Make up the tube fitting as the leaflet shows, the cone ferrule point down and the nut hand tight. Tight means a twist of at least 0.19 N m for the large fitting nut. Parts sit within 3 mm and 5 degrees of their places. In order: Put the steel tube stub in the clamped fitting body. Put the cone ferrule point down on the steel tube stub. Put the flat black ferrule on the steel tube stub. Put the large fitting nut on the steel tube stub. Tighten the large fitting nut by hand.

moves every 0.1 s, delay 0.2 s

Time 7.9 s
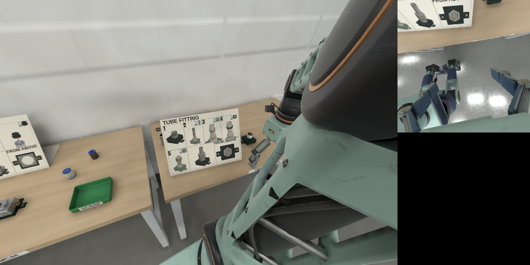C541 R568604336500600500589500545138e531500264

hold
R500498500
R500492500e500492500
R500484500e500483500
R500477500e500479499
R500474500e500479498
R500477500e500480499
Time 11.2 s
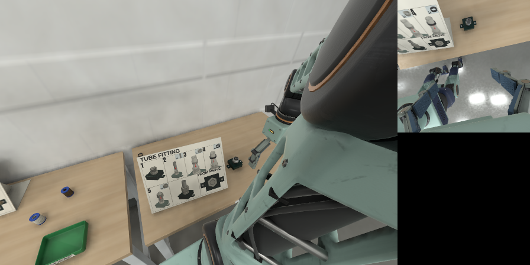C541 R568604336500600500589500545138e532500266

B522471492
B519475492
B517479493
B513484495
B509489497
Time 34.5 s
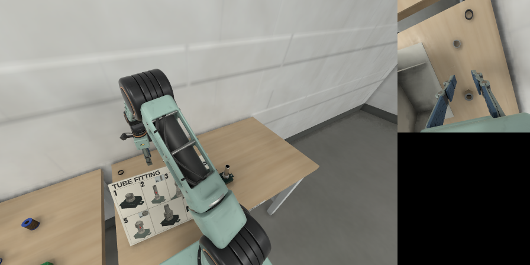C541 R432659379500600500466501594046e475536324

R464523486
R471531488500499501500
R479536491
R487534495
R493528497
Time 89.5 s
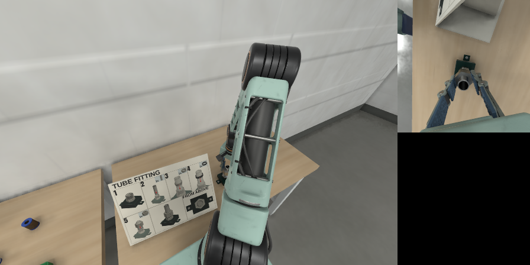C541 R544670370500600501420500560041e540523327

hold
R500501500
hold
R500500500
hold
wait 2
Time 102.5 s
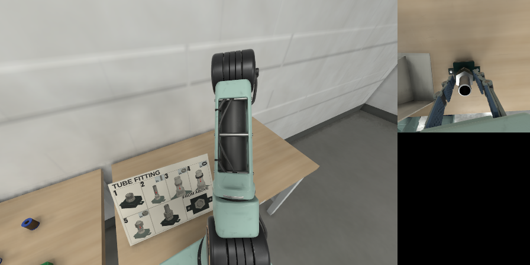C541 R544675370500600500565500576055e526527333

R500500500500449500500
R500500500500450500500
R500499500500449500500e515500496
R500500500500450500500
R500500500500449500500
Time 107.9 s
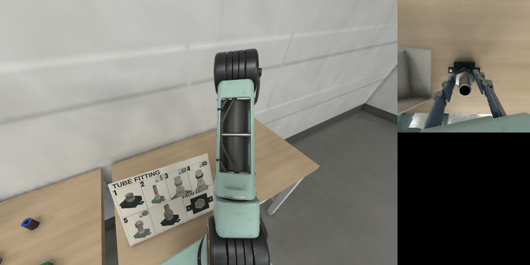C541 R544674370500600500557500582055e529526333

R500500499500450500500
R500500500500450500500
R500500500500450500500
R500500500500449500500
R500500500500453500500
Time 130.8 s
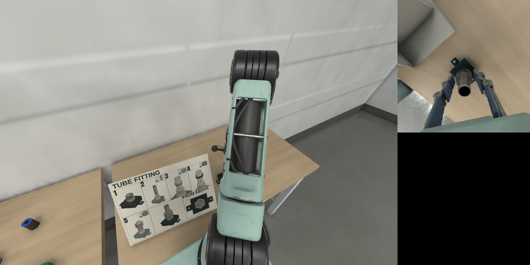C541 R544675370500600500482500598056e536526332

R500500500500453500500
R500500500500472500500
R500500500500491500500
hold
R500500499500500500481
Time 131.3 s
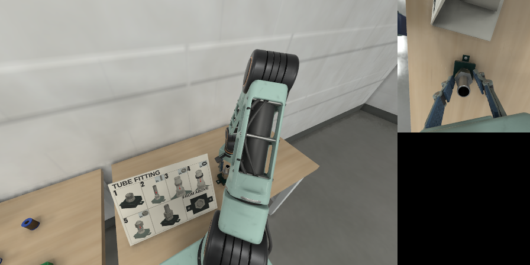C541 R544675370500600500420500560056e542527330

hold
R500500500
hold
hold
hold
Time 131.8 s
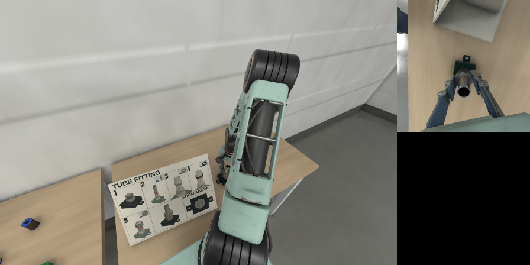C541 R544675370501600500420500560041e542526330

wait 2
R500500501500512501500
R500500500500524501500
R500500500500528500500
R500500500500527500500
R501500500500527500500
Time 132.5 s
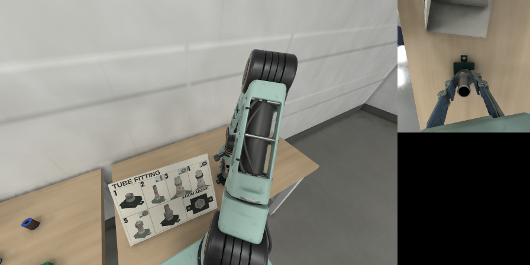C541 R544675370500600500440500580041e540526331

R501500500500527500500
R501500500500527500500
R500500500500527500500e486500503
R500500500500527500500
R500500500500527499500
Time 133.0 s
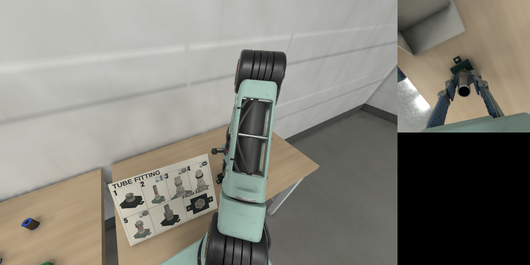C541 R544675370499600500487500599041e535526332

R501500500500527499500
R501500499500527500500
R501500499500527500500
R501500499500527500500
R501500499500527500500
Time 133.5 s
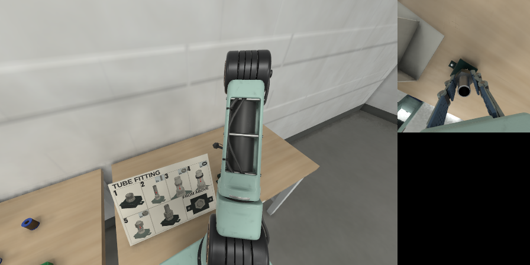C541 R544675370500600500539500592041e530527333

R501500499500527500500
R500500499499527500500
R500500499499527500500
R500500498499527500500
R500500498500527500500
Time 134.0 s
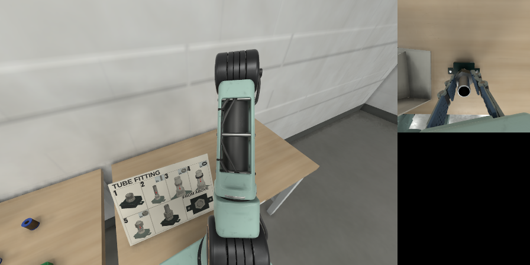C541 R544675370500600501577500564041e526527334

R500500498500527500500
R500500498499527500500
R500500498499527500500
R499500498499527501500e486504503
R499500498499527501500
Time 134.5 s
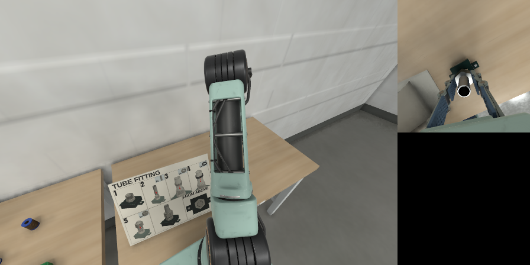C541 R544675370500600501599500512041e520528335

R499500498499527500500
R498500498499527500500
R498499498499526501500
R498499498500527501500
R500500500500499500500
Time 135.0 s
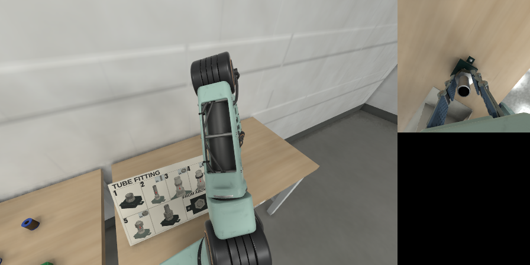C541 R544675370500600501594500466041e514530336

hold
hold
hold
hold
R500500500500500500490
R500500500500501500500
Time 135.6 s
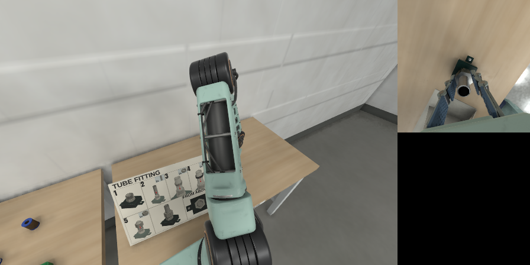C541 R544675370500600501592500461041e513530336

R500500500500502500500
R500500500500503500500
R500500500500503500500
R500500500500503500500
hold
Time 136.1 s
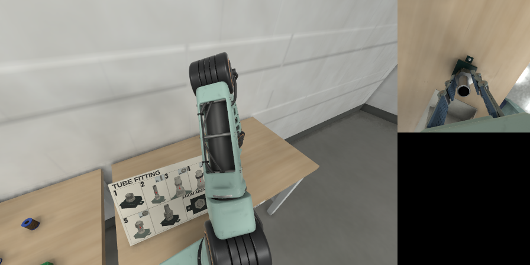C541 R544675370500600501591500459040e513530336

hold
R500500500500502500500
R500500500500503500500
R500500500500503500500
R499500500500503500500
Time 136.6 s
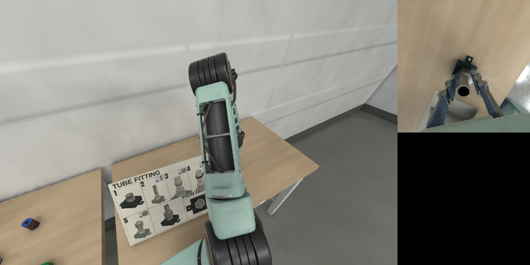C541 R544675370500600501590500457040e513530336

R499500500500503500500
R499500500500503500500
hold
hold
R499500500500502500500
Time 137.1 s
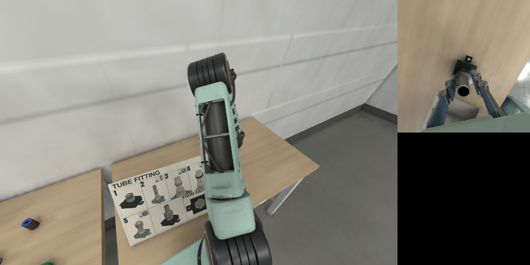C541 R544675370500600501589500454040e512530336

hold
R499500500500503500500
R500500500500503500500
R500500500500503500500
R499500500500503500500
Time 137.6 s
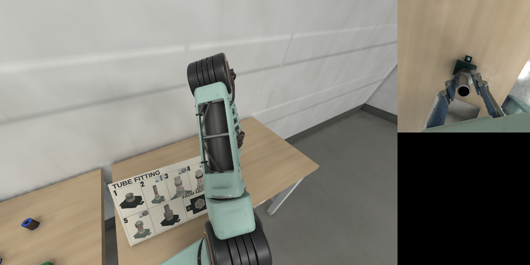C541 R544675370500600501587500452040e512531336

hold
hold
R499500500500501500530
hold
hold
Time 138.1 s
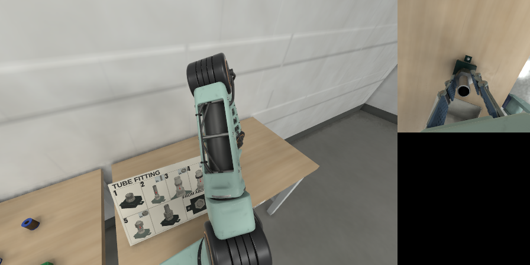C541 R544675370500600501587500450041e512531336

R501500500500501500500
hold
hold
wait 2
R500497500
R500493499
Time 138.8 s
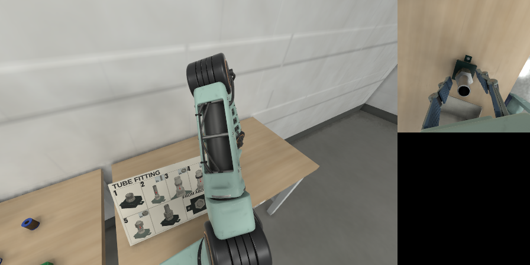C541 R544675370500600501586500449071e512531336

R500488499
R500482500500499500500
R499475500500495500500
R500470500500491500500
R500469500499489500500
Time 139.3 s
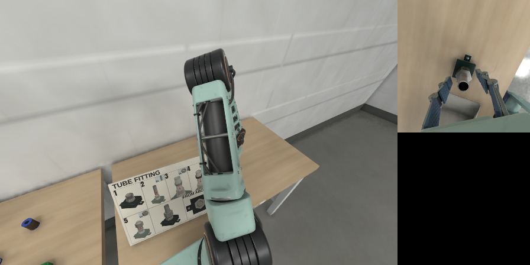C541 R544668370500600501587501450071e510525331

R502470500499489500503
R504469501499489500500
R508469501500489500507
R516474503500489500500e505492490
R523481506499489500504e508497498
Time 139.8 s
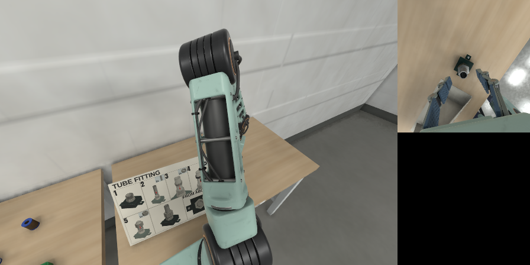C541 R545651370500600501595500470075e511516320

R527487507499488500500
R531491506500489500505
R531492505500489500500
R530491506500489500503
R526492506500491499500
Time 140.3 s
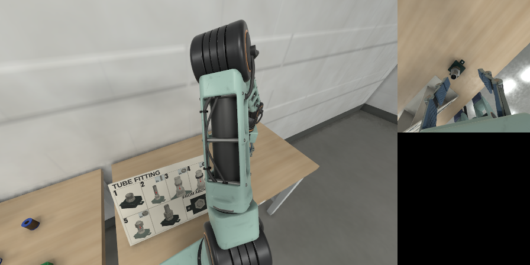C541 R559642373499600500600501491087e518516321

R520495504500493499500
R513497503500495500500
R508498502500497500500
R504499501
hold
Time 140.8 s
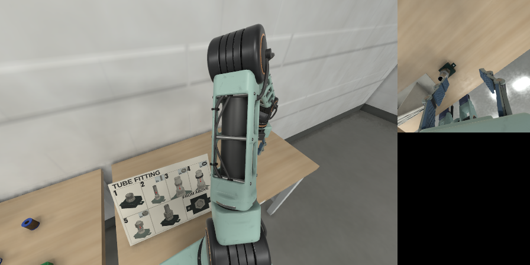C541 R570639375499600500600501505090e524517322

hold
hold
hold
hold
hold
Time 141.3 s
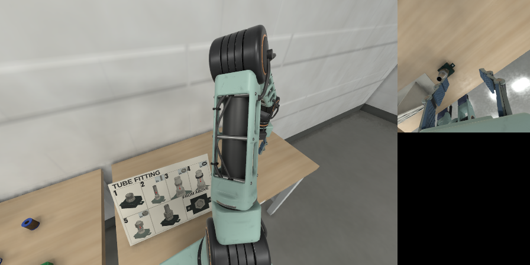C541 R571639375500600500600500506090e524517322

hold
hold
hold
hold
hold
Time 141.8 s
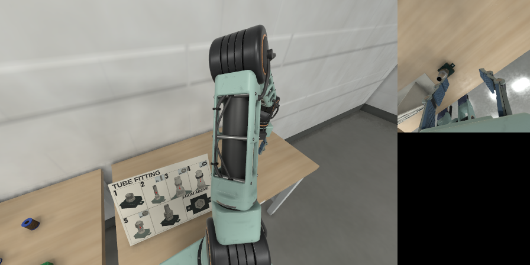C541 R571638375500600500600500506090e524517322

done
